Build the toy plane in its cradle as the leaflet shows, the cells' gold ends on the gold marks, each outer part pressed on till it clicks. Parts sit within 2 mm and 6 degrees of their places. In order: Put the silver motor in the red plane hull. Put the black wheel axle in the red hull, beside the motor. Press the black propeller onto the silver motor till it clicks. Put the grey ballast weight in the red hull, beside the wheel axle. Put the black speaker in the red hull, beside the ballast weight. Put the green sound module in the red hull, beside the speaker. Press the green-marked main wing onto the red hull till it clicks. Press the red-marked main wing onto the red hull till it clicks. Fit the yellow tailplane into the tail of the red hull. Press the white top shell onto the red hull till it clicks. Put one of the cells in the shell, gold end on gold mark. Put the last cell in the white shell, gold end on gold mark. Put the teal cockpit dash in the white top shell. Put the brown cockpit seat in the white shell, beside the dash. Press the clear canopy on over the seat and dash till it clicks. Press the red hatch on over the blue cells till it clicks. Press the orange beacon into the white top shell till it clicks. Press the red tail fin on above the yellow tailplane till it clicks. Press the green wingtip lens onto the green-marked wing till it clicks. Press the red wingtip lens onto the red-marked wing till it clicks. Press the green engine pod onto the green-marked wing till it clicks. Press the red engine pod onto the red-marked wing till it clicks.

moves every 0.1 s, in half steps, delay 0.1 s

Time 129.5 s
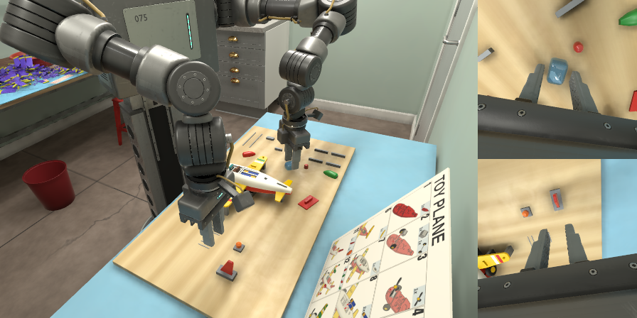C534 R480613347500600500451500413024e426518366 L531635435499600500529501404038e564536477

hold
hold
L498500501500500500480
hold
hold
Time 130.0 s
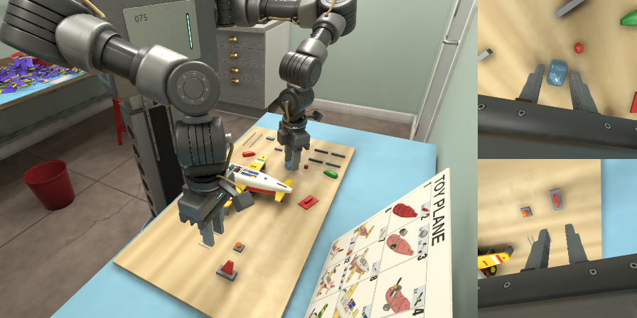C534 R480613347500600500451500413024e426518366 L531635435500600500529501404033e564536477

L500500500
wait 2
L500494500500500500490
L497484499500502500500
L480460492500510500500
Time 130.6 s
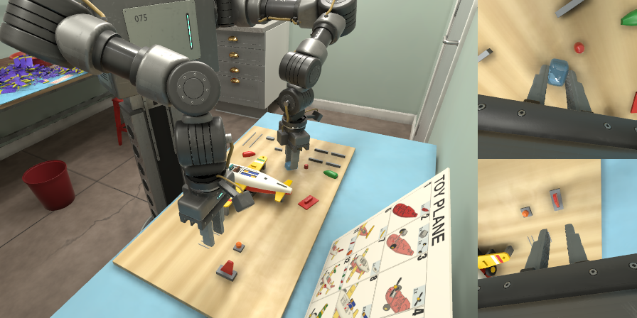C534 R480613347500600500451500413024e426518366 L531635435500600500529500404026e564536477

L458440481500520500500
L426426463500538500500e455442445
L398426450500554500500e436440427
L385446446500562500500e420454418
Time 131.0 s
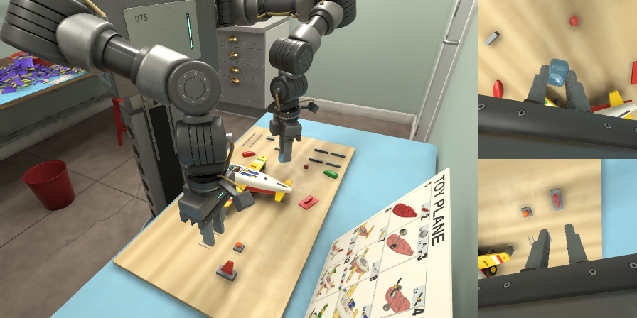C534 R480613347500600500451500413024e426518366 L520622430500600500509500400026e556525467

L383470447500562500500
L390486450500560500500
L400494458500554500500
L428500471500538500500
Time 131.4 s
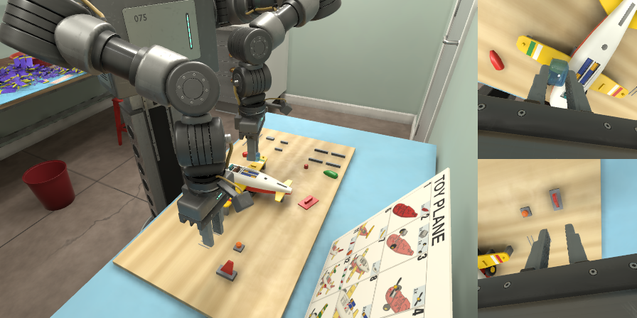C534 R480613347500600500451500413024e426518366 L497616419500600501466501406026e538521451

L457504482498522501500
L483504493
hold
L502502499500500500500
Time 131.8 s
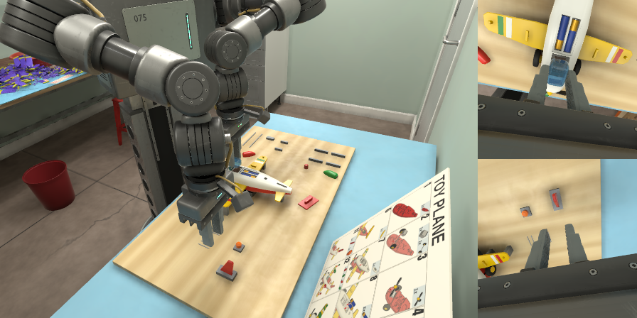C534 R480613347500600500451500413024e426518366 L488617415500600500452500412025e533522448

L500500500
hold
hold
L500504500
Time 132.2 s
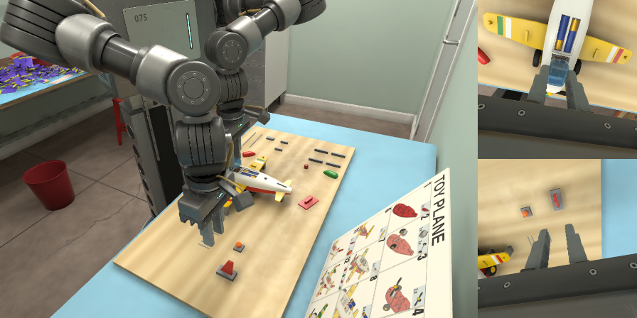C534 R480613347500600500451500413024e426518366 L488617415500600500452500412025e533522448

L500510500500502500500
L500512500
L500510500
L500506500
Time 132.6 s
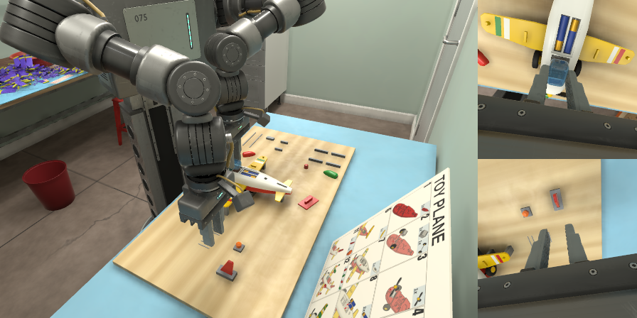C534 R480613347500600500451500413024e426518366 L488619415500600500452500413025e533523448

hold
hold
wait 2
L500502500
L500506500
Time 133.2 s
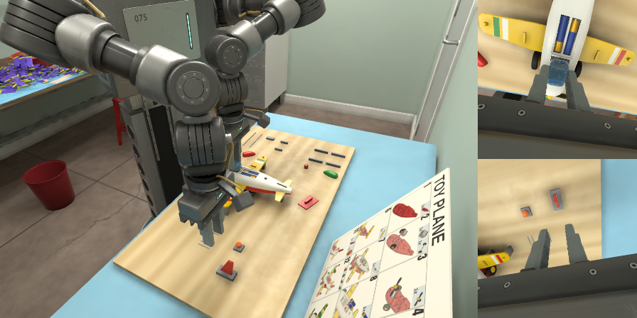C534 R480613347500600500451500413024e426518366 L488619415500600500452500412025e533524448

L500510500
L500510500
L500510500
L500508500
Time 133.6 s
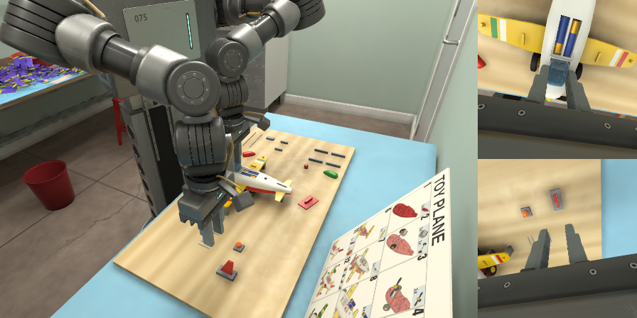C534 R480613347500600500451500413024e426518366 L488621415500600500452500412025e532525447

L500508500
hold
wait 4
L500504500502500499515
L500502500502500499507
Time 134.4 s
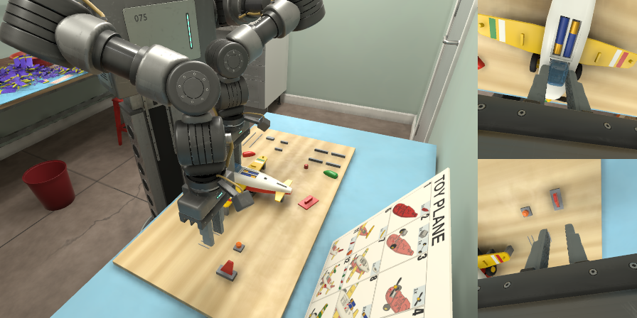C534 R480613347500600500451500413024e426518366 L488621415500600500452500412025e532525447

L500492500
L500482500
L500470500
L503468501500498500500
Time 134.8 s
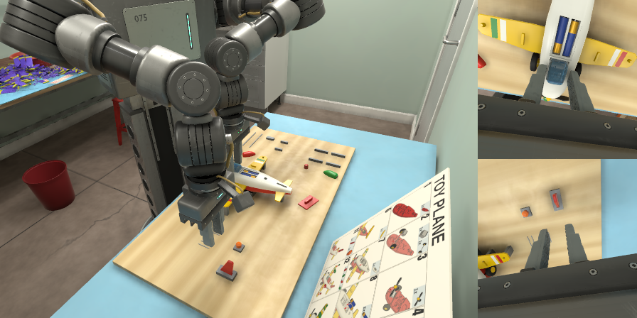C534 R480614347500600500451500413024e426518366 L488619415500600500452501412032e532523448

L518478495500488500500
L535492486500474500484
L564500475500454500500
L587500467500438500500
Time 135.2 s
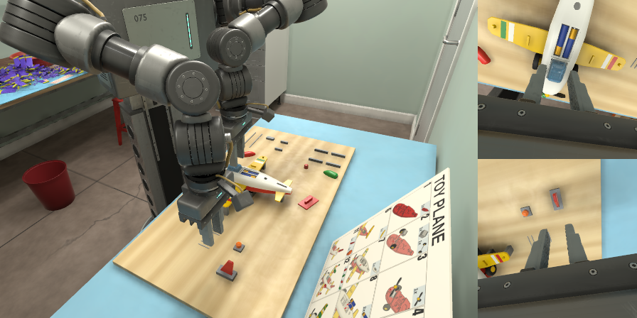C534 R480613347500600500451500413024e426518366 L493615413500600500463501407020e536522450

L603500459500428500500e533498523
L604500458500426500500e520490516
L605506455500424500500e515502510
L606518457500424500500
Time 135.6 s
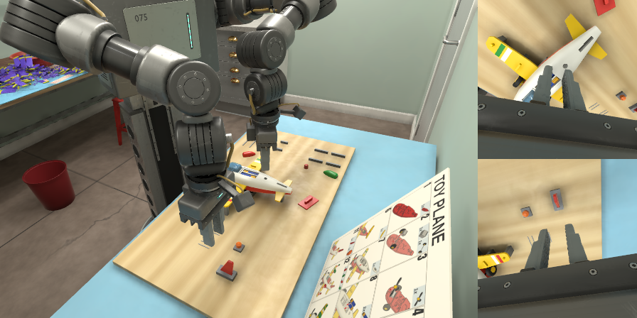C534 R480613347500600500451500413024e426518366 L515615405500600501514501401016e541522454

L600548458499430498500
L593572462499436498500
L565570472499454498500
L534550484497474499500
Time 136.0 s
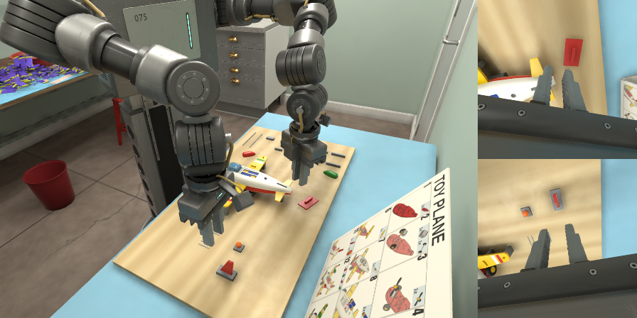C534 R480613347500600500451500413024e426518366 L535626396499600501560501420016e540534452

L511524494497490499500
hold
hold
L500500500
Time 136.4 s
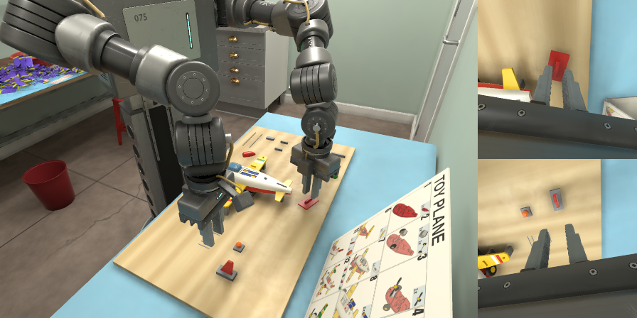C534 R480613347500600500451500413024e426518366 L537630395499600500565501424016e540537452

hold
L497506499
L495514498501502497500
L495522498
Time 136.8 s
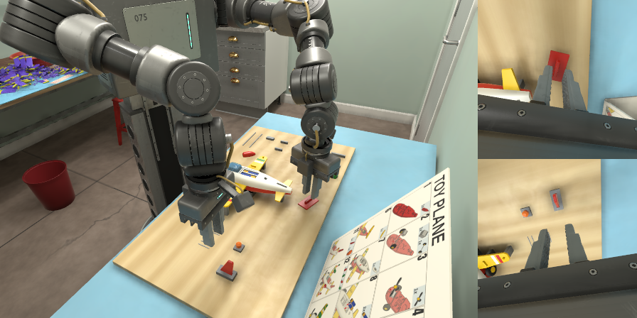C534 R480613347500600500451500413024e426518366 L537631395499600500565500424016e540538451

L497524499
L498520501
L498514501
hold
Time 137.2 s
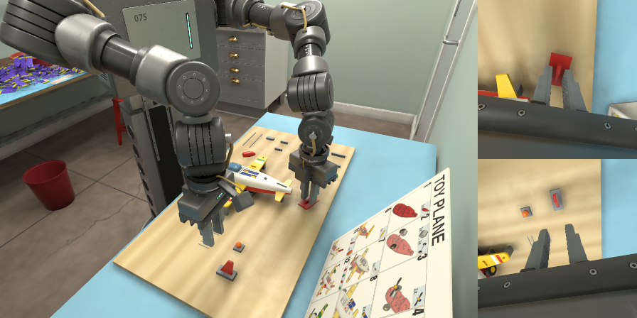C534 R480613347500600500451500413024e426518366 L537636395500600500565500424016e538541450

hold
L500498500500500500484
hold
hold
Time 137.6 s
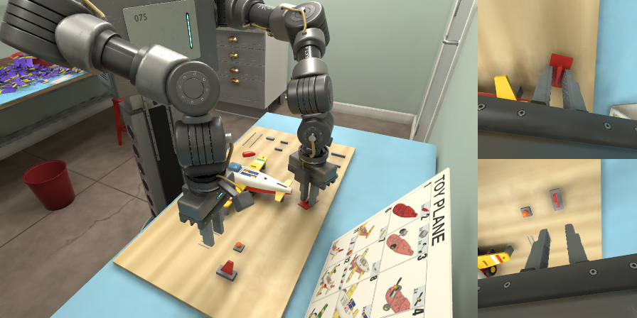C534 R480613347500600500451500413024e426518366 L536636395500600500565500424015e538541450

hold
hold
hold
L500486500
L499466503
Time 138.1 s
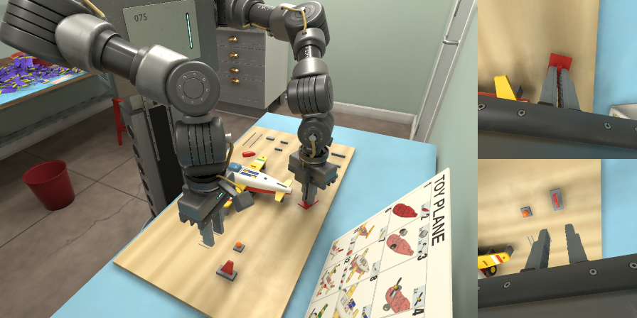C534 R480613347500600500451500413024e426518366 L536635395500600501565500424005e539540450

L492430506500508500500
L480404513500520500500
L452410521500542500500e513422516
L426436531501566502500e504432512
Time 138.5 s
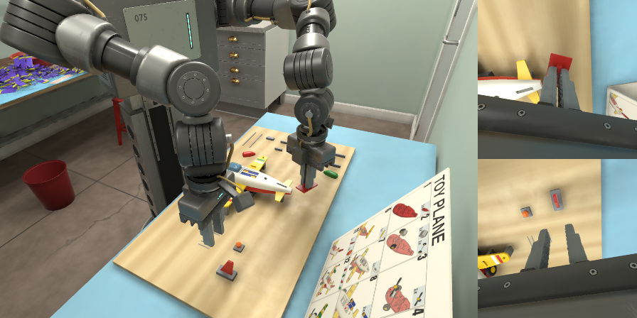C534 R480613347500600500451500413024e426518366 L532619397501600500552499415005e542528454

L407468534503582501500e492452502
L401488535503588501500e483468493
L401500535501588502500e478476489
L408502536500586500500
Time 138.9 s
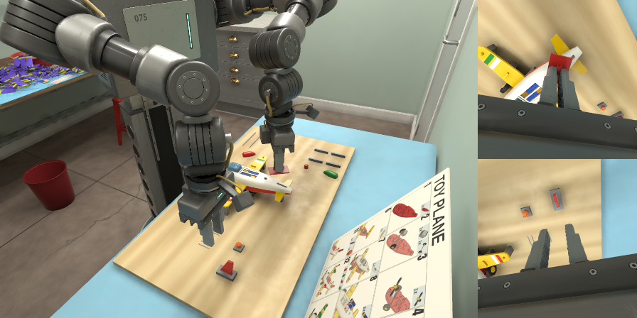C534 R480613347500600500451500413024e426518366 L512615404501600500494500400005e539519453

L421504531500574500500
L436510525501558502500
L462512514501534502500
L485512506500514500500
